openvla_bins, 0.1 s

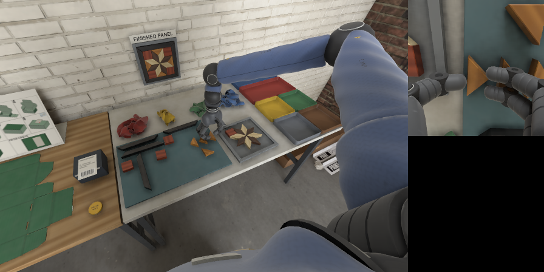R 40 -5 951, 0 67 74, -91 31 -28, 26, tips 0 -25 158, 15 23 160, -15 23 160. Camera 1538, 0 -67 -74

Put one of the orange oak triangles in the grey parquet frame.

128 129 130 128 128 128 44 128 128 128 128 128 128 128 128 128
